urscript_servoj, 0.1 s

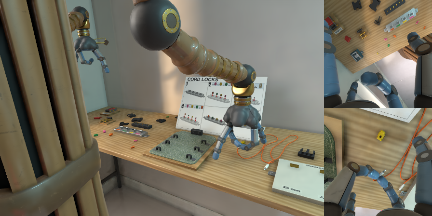R joints 35 -2 -7 74 0 -73 107, 446 -435 29, 0 0 -100, -71 -70 0, 1, tips 0 -10 161, 121 0 175, 0 11 161, -121 0 175. L joints 8 9 4 106 -1 -115 78, 578 341 344, 0 0 -100, 0 -100 0, 195, tips 0 110 179, 144 0 159, 0 -110 179, 26 0 114. Torso joints 725. Base. Camera -325 -431 419, 89 36 -27, 36 -93 -8
servoj([0.6157, -0.0264, -0.1188, 1.2964, -0.0010, -1.2679, 1.8672]) # right
rq_move(254) # right
set_thumb([0.000, -0.010, 0.161]) # right
set_index([0.121, 0.000, 0.175]) # right
set_middle([0.000, 0.011, 0.161]) # right
set_ring([-0.121, 0.000, 0.175]) # right
servoj([0.1412, 0.1635, 0.0659, 1.8508, -0.0109, -2.0132, 1.3600]) # left
rq_move(0) # left
set_thumb([0.000, 0.110, 0.179]) # left
set_index([0.144, 0.000, 0.159]) # left
set_middle([0.000, -0.110, 0.179]) # left
set_ring([0.026, 0.000, 0.114]) # left
set_torso([0.725])
set_base([0.000, 0.000, 0.0000])

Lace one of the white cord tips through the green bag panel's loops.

servoj([0.6122, -0.0377, -0.1158, 1.3119, -0.0022, -1.2720, 1.8681]) # right
rq_move(255) # right
set_thumb([0.000, -0.008, 0.160]) # right
set_index([0.121, 0.000, 0.174]) # right
set_middle([0.000, 0.008, 0.159]) # right
set_index([0.146, 0.000, 0.158]) # left
set_base([0.000, 0.000, 0.0003])
